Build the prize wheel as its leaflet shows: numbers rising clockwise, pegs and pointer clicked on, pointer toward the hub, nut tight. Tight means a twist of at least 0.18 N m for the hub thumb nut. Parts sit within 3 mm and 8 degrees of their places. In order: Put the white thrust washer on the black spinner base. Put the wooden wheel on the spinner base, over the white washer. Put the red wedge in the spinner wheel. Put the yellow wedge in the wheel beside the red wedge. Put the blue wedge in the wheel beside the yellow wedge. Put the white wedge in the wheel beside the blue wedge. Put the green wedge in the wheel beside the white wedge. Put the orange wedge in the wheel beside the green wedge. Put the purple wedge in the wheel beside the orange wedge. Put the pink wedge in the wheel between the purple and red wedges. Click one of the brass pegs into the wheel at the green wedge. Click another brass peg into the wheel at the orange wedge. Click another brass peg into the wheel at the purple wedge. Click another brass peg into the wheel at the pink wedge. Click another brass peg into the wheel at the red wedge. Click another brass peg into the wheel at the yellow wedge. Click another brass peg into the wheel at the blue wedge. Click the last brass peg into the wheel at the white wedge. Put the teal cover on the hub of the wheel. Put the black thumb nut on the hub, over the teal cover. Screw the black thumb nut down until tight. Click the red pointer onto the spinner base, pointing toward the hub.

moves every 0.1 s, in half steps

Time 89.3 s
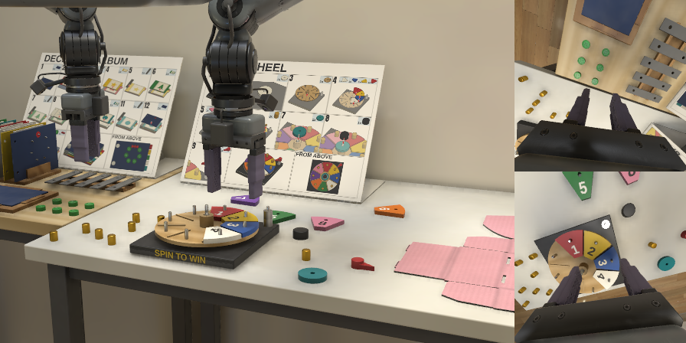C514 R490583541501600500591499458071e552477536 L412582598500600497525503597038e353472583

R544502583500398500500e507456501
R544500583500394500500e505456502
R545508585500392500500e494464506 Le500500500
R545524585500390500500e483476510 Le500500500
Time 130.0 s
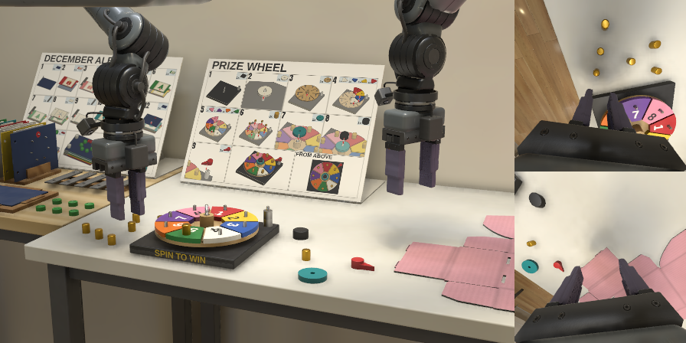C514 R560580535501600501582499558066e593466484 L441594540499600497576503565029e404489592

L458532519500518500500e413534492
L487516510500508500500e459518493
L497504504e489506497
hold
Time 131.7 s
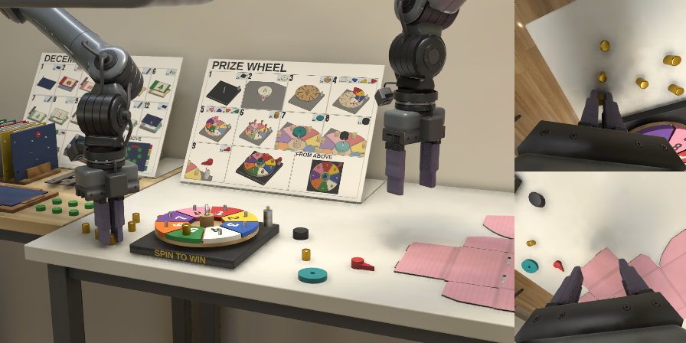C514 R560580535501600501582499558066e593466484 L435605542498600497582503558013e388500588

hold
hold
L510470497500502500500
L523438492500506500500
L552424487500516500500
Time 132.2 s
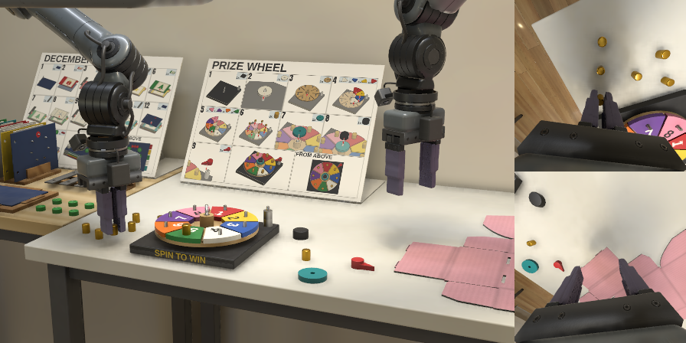C514 R560580535501600501582499558066e593466484 L438599541498600497583503556013e391497590

L579428481501524502500
L591454479501526502500e617478501
R502500499 L587486479500526500500e607480490
L558500486500518500500e577480491
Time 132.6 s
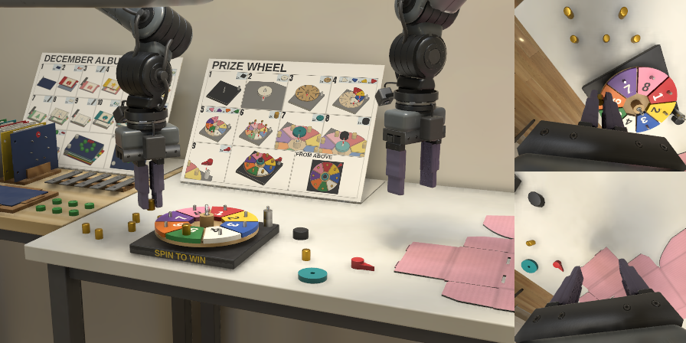C514 R560580535501600501582499558066e593466484 L456589537497600498592503539013e415492590

L530502492500510500500e544484493
L511510496e516498496
L503520498e503510496
L502516499
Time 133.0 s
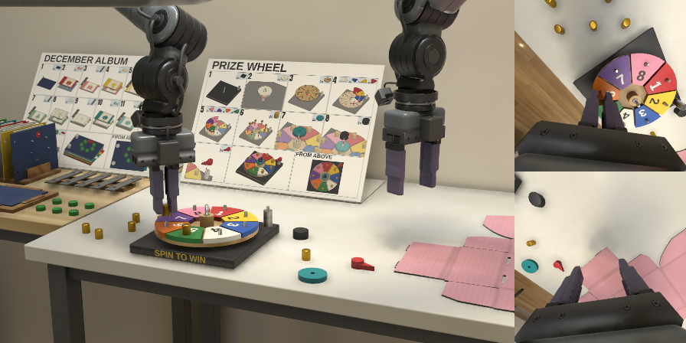C514 R560580535501600501582499558066e593466484 L461591536497600498594503535013e421491588

L500504500
hold
hold
L500502500
L500506500
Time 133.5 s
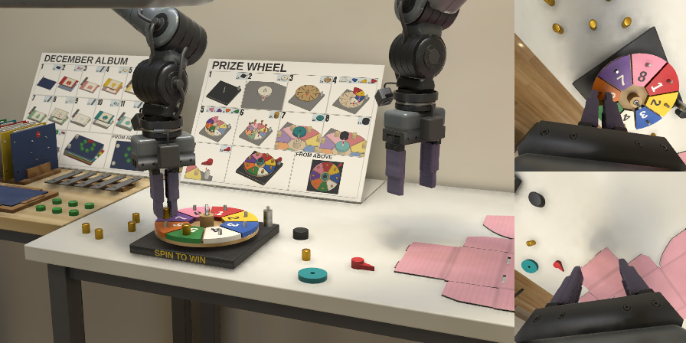C514 R560580535501600501582499558066e593466484 L461592536497600498594503535013e421492588

L498514501
L498518501
L500512500
L500504500
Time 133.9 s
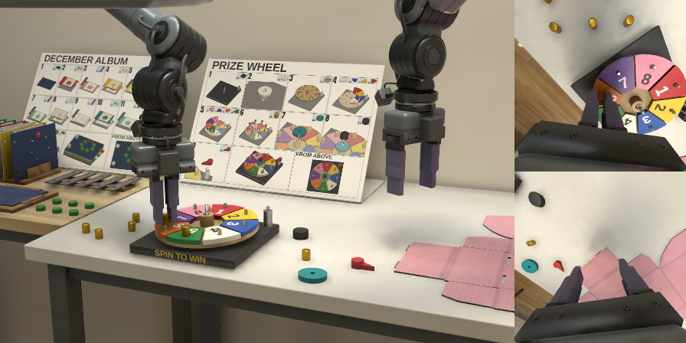C514 R560580535501600501582499558066e593466484 L460594536497600498594503535013e420493588

hold
hold
L500508500
L500516500
L500520500
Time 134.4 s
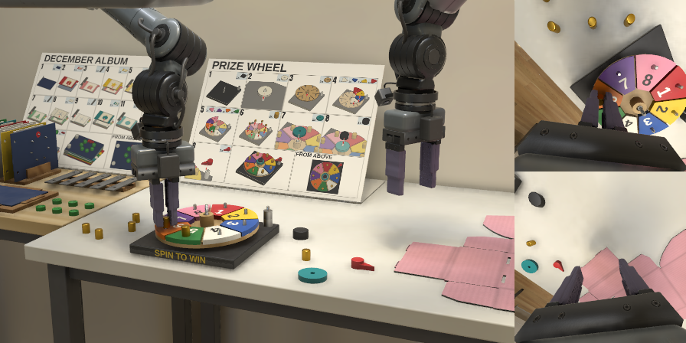C514 R560580535501600501582499558066e593466484 L460596536497600498594503535013e420494588

L500520500
L500516500
L499510498
L501496497
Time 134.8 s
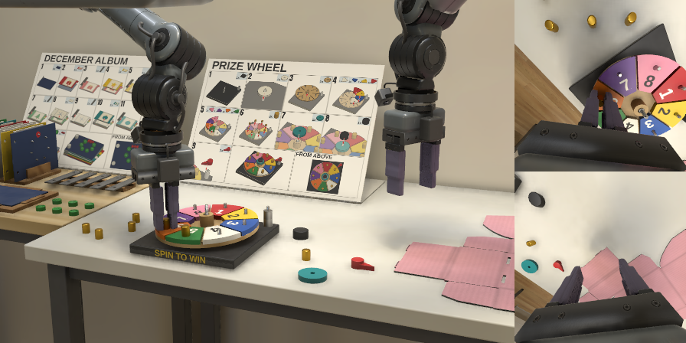C514 R560580535501600501582499558066e593466484 L460597536498600498594503535013e420495587

L501486497498498501500
L499486498
L500492500500498500500
hold
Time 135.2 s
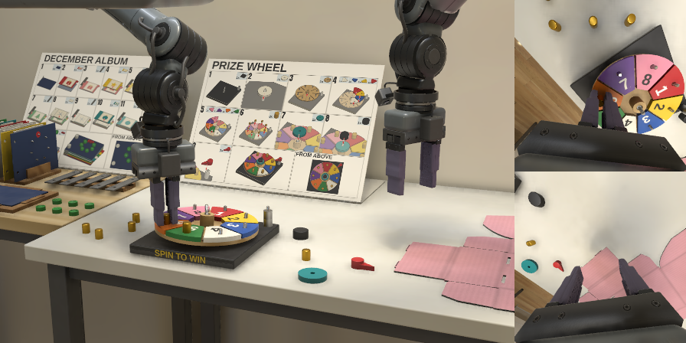C514 R560580535501600501582499558066e593466484 L461595535497600498593503537013e420494588

hold
L497500499500500500516
hold
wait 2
L500498500
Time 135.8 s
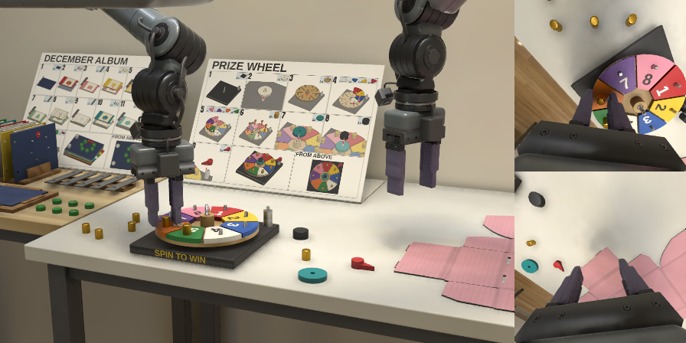C514 R560580535501600501582499558066e593466484 L460595535497600498593503537029e420494588

hold
L500496500
L500474500
L498454501
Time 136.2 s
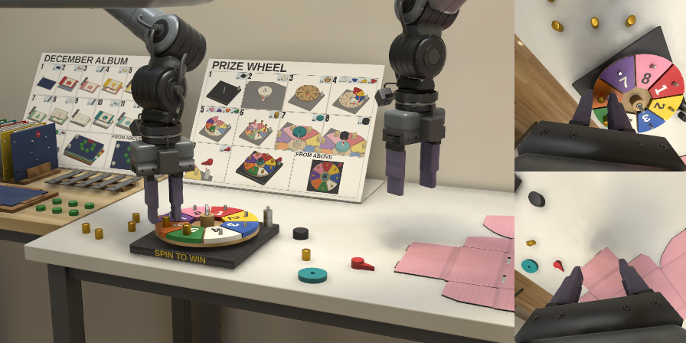C514 R560580534501600501582499558066e593466484 L460592535497600498593503537029e420493588

L483466507500502500500
L460488515500504500500
L425500530500508500500e426480519
L397510542500510500500
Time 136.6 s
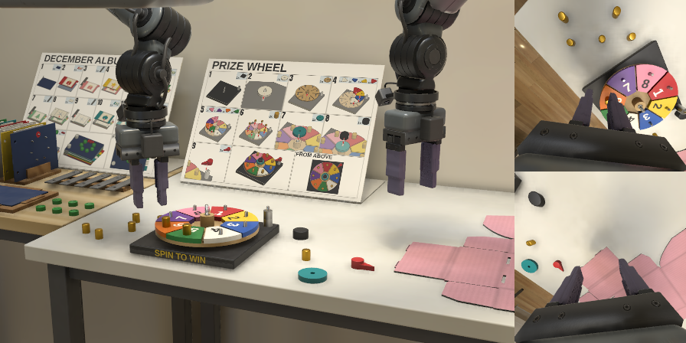C514 R560580534501600501582499558066e593466484 L451588539497600498594503533029e411488592

L389534547500510500500e350504506
L396556540498508501500e340526484
L429552528500506500500e383524479
L462532519e434518480
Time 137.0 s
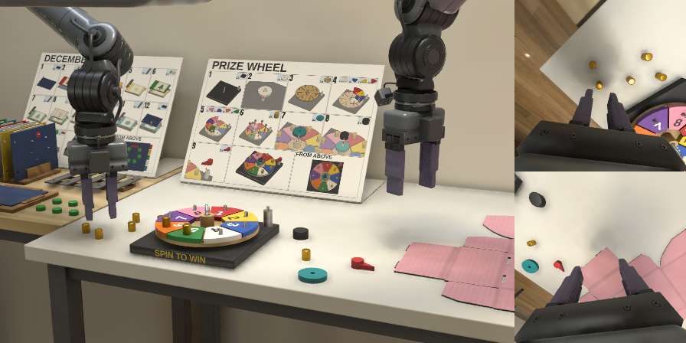C514 R560580535501600501582499558066e593466484 L430597548497600498596503527029e380491590

L489514509500502500500e474510490
Le489504497
L500500500
hold
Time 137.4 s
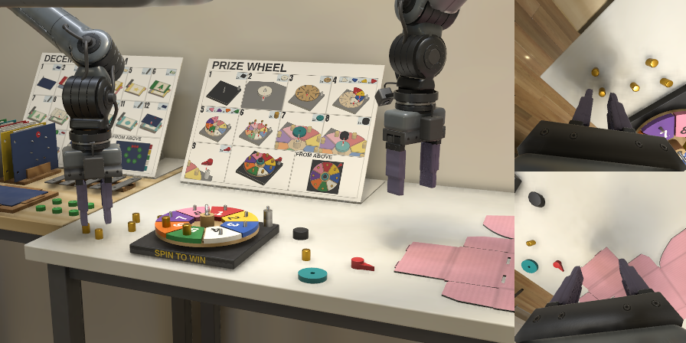C514 R560580535501600501582499558066e593466484 L428599549497600498596503526029e376492589

L500504500
L504522503
L505538504
L504530503
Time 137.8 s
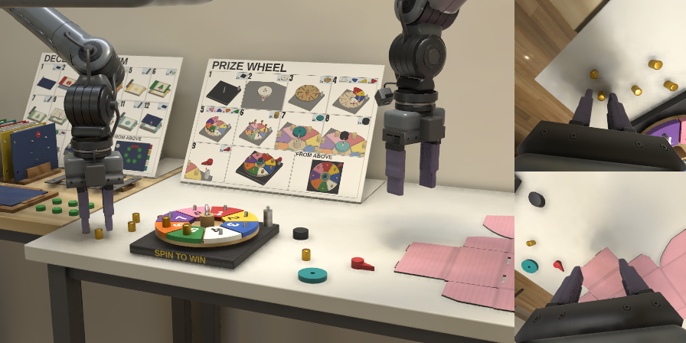C514 R560580535501600501582499558066e593466484 L429604549497600498596504527029e377495588

L503514501
hold
hold
L500500500500500500471
hold
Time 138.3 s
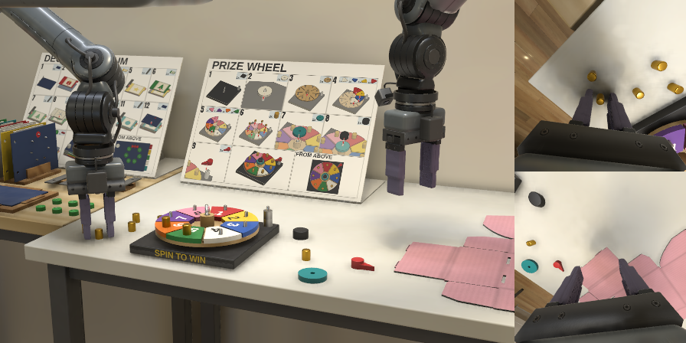C514 R560580535501600501582499558066e593466484 L429606549497600498596504527029e377496588

hold
hold
hold
hold
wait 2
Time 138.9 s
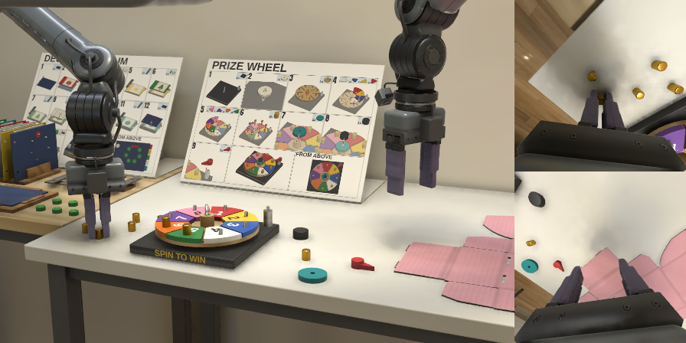C514 R560580535501600501582499558066e593466484 L429606549497600498596504527013e377496588

L519468501500510500500
L541434500500524500500e549466523
L576420501500548500500e593454530
L603424500500566500500
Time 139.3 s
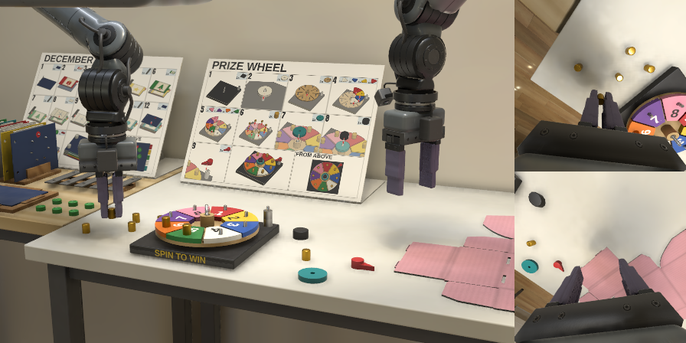C514 R560580535501600501582499558066e593466484 L439594549497600499600503507013e388490592

L612454499501570502500
L601486496501562502500
L569500496500542500500
L534502499499522498500
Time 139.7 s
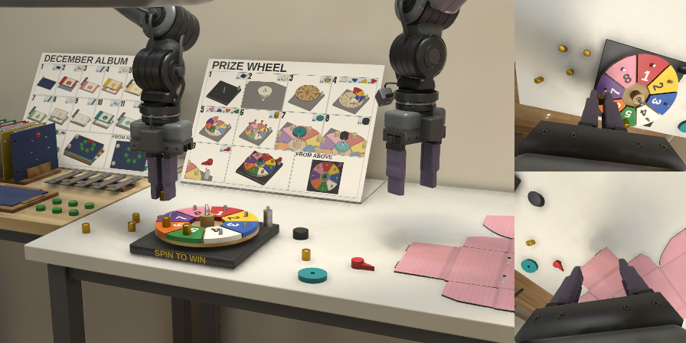C514 R560580534501600500582499558066e593466484 L460588548496600501593504463013e411486592

L512512500499510498500
L502522499
L501516497
L500506500
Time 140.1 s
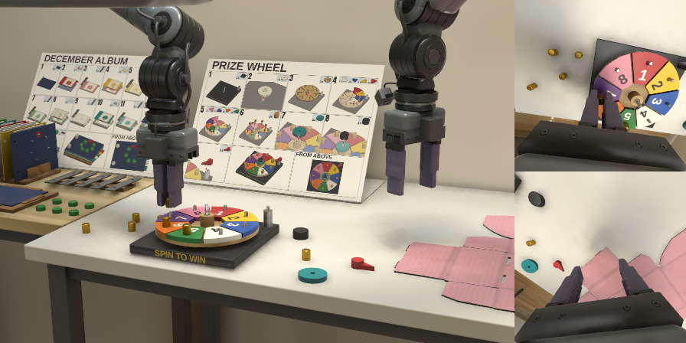C514 R560580535501600501582499558066e593466484 L462591547497600500591503459013e412488592

hold
hold
L500504500
L500508500
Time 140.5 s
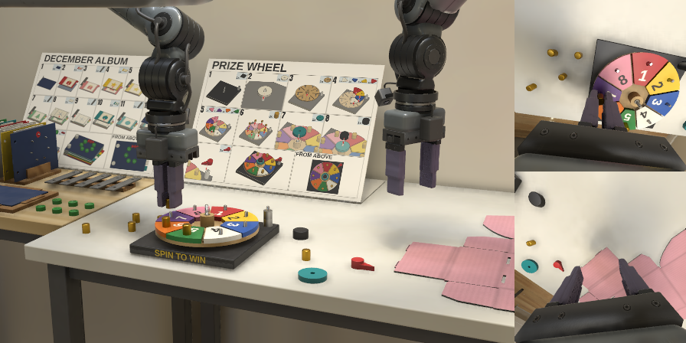C514 R560580535501600501582499558066e593466484 L462592547497600500591503459013e412488592

L500516500
L500520500
L500514500
hold
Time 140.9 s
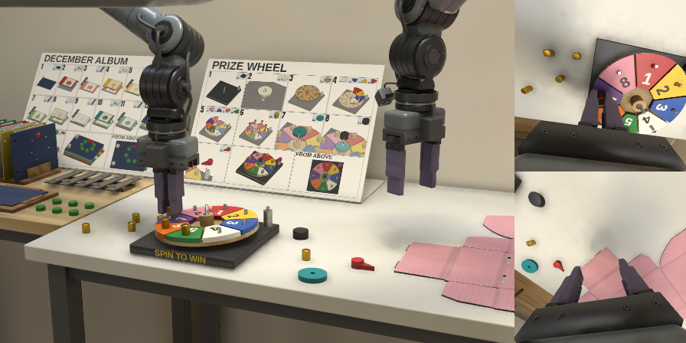C514 R560580535501600501582499558066e593466484 L462595548497600500591503459013e411490591

hold
L499510498
L499516498
L499520498e507506496
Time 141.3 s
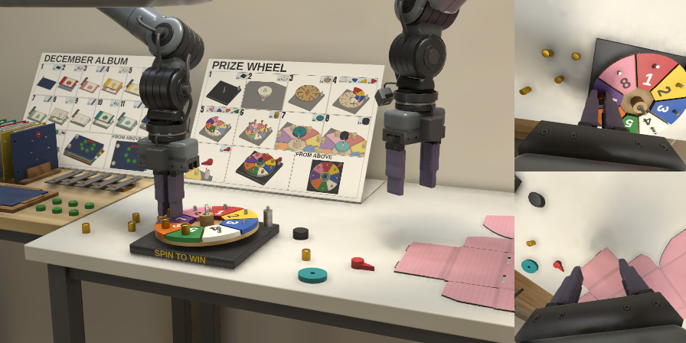C514 R560580535501600501582499558066e593466484 L462596548497600500591503459013e411491591

L499520498
L501516497
hold
L498500497501498502500
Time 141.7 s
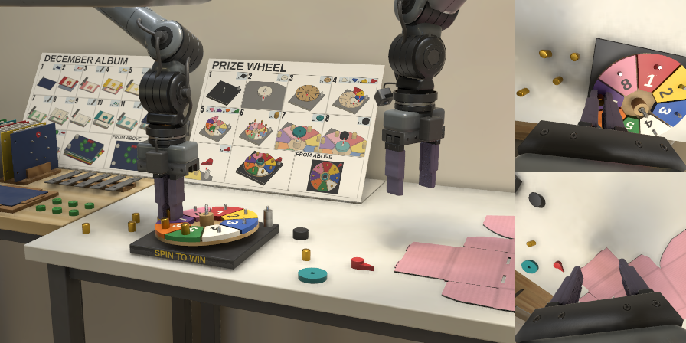C514 R560580535501600501582499558066e593466484 L462597548497600500591503458013e412491591

L498490497
L499488498
hold
hold
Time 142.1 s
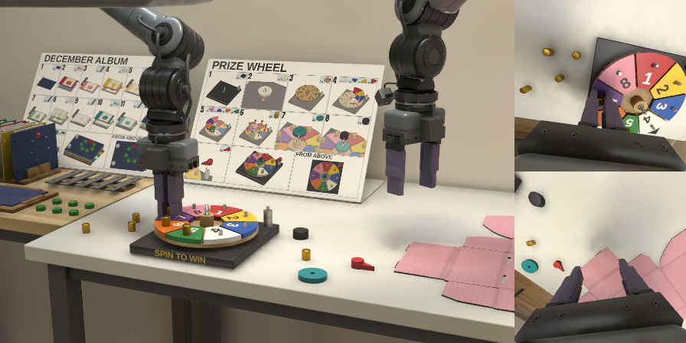C514 R560580535501600501582499558066e593466484 L462596547497600501591503459013e412490591

hold
L500500500500498500516
hold
hold
hold
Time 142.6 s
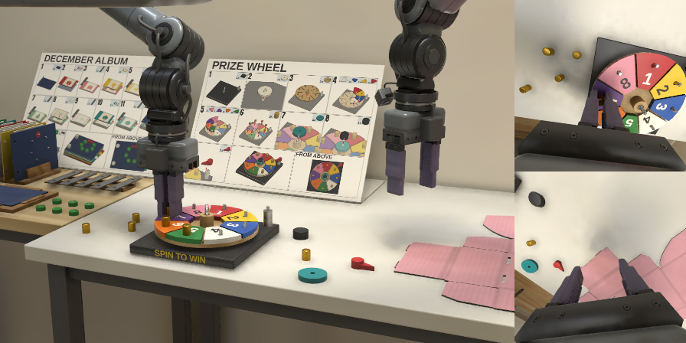C514 R560580535501600501582499558066e593466484 L462596547497600501592504460014e412490591

hold
hold
hold
hold
L500484500
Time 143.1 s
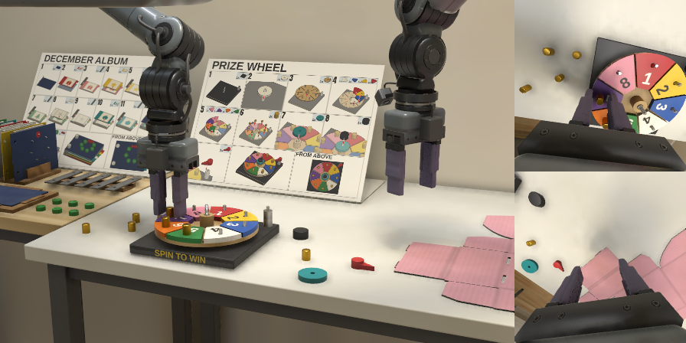C514 R560580535501600501582499558066e593466484 L462595547496600501592504460029e412490591

L501454502
L491454508500512500500
L473482517500532500500
L448514527498556501500e458472512
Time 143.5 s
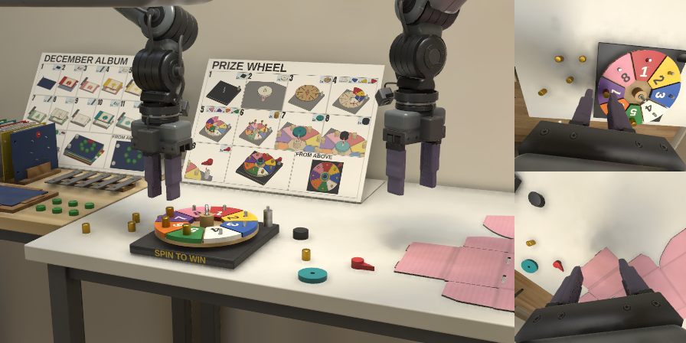C514 R560580535501600501582499558066e593466484 L458589549497600501583503445029e409485593

L429540540498576501500e444474511
L425550542500580500500e430492507
L443540530500560500500e435516498
L470526517500534500500e455524493
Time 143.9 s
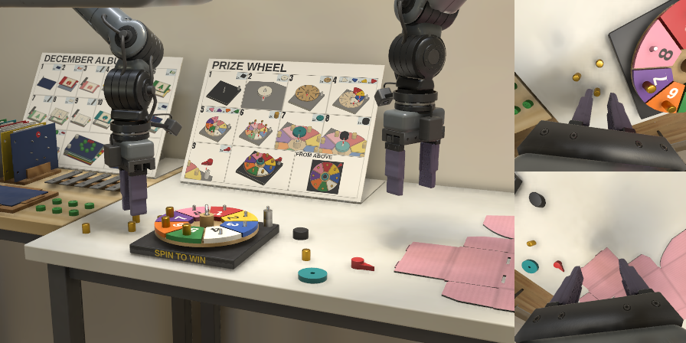C514 R560580535501600501582499558066e593466484 L444598556497600502547504412029e396483594

L490514506500514500500
hold
hold
L499522498e490524494
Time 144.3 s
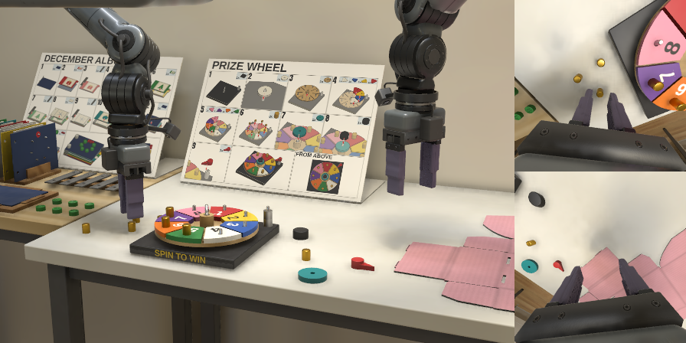C514 R560580535501600501582499558066e593466484 L444600556497600503543504410029e393485594

L498542497e481546487
L498534497e488534491
L498514501
hold
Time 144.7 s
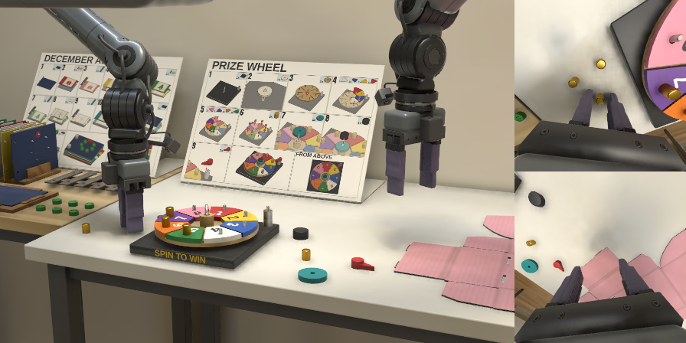C514 R560580535501600501582499558066e593466484 L443606556497600503544504410029e391491592

hold
L500500500500502500471
hold
hold
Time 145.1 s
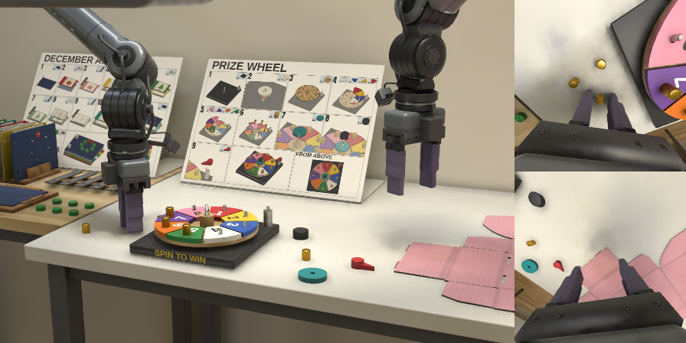C514 R560580535501600501582499558066e593466484 L443606556497600503543504410029e391491592

hold
hold
hold
hold
hold
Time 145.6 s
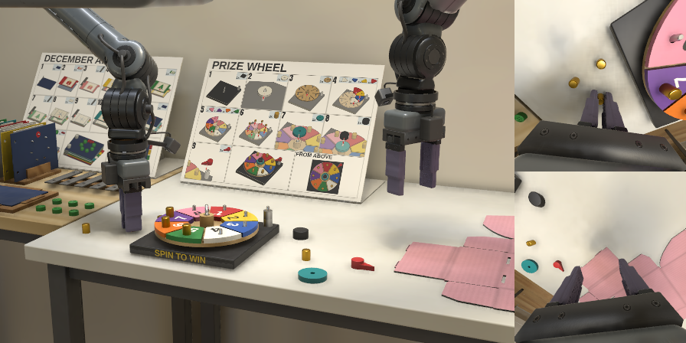C514 R560580535501600501582499558066e593466484 L443606556497600503543504410013e391491592

L515470498
L537438497500502500500
L572424501500504500500
L597430501500506500500
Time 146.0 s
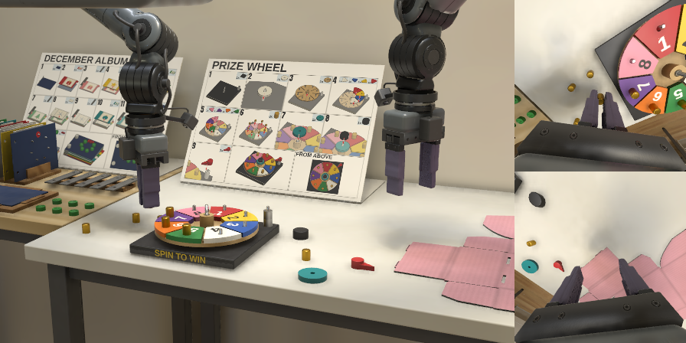C514 R560580535501600501582499558066e593466484 L455593556498600503541503409013e397486594

L601458496500508500500
L587486495500508500500
L559498494
L531502498500502500500
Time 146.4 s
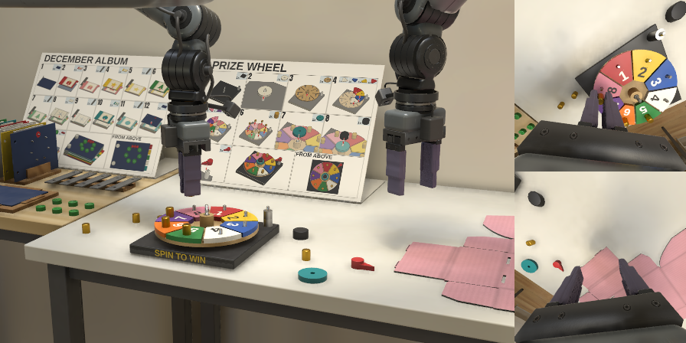C514 R560580535501600501582499558066e593466484 L471589555498600503537503407013e414484592

L512510500
L503518501e507506496
L500516500
hold
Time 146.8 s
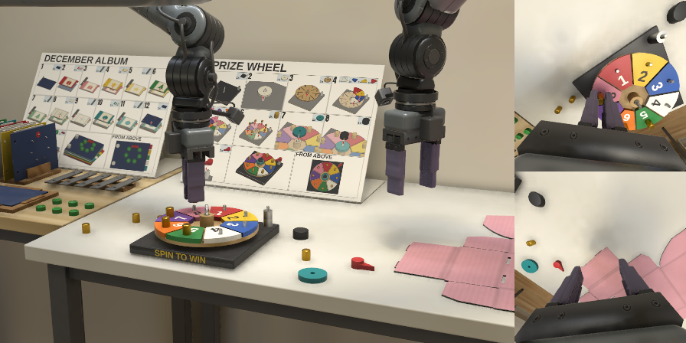C514 R560580535501600501582499558066e593466484 L472592555498600503536503407013e416485591

L500500500
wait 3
L497502499
L497506499
L499514498
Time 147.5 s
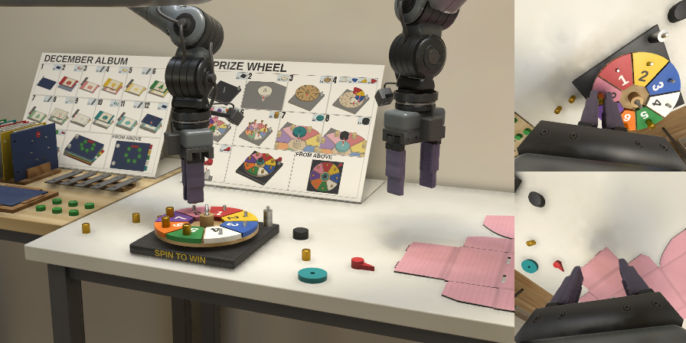C514 R560580535501600501582499558066e593466484 L471593555498600503537503407013e416486591

L499518498
L500512500
hold
hold
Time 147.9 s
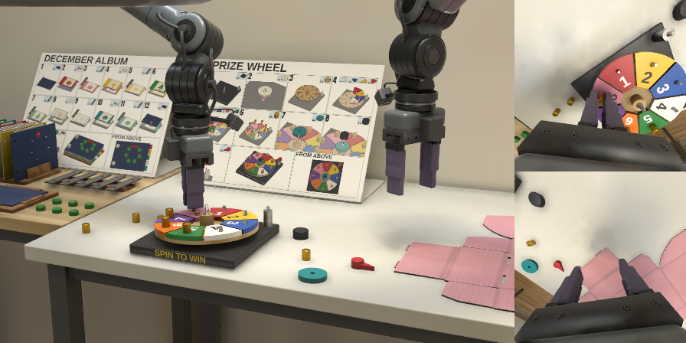C514 R560580535501600501582499558066e593466484 L471595555498600503536504407013e416487591

L499510498
L499516498
L499520498
L499522498
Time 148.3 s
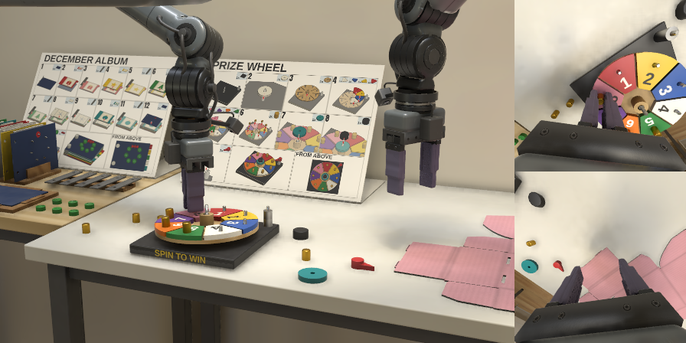C514 R560580535501600501582499558066e593466484 L471597555498600503536503407013e416489591

hold
L499510498
L499500498501502502500
L501488497
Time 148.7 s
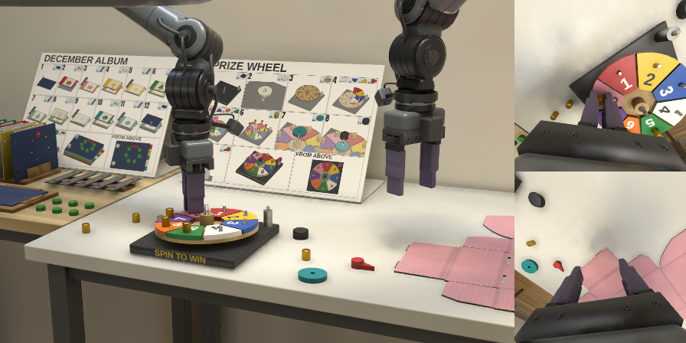C514 R560580535501600501582499558066e593466484 L472597555498600503536503407013e416489591

L501488497500502500500
hold
hold
L503500501500502500500
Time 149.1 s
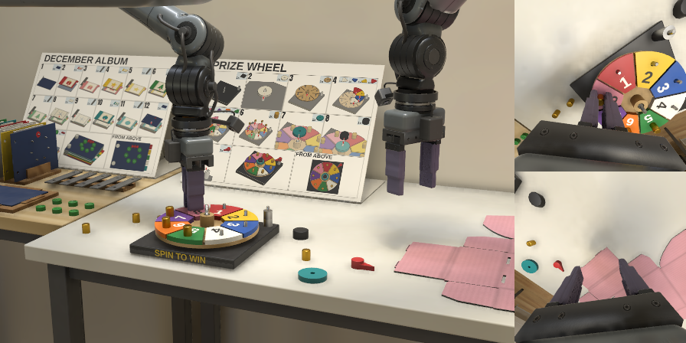C514 R560580535501600501582499558066e593466484 L471596555498600503535504406013e416488591

L503500501500504500516
L503500501500504500500
hold
hold
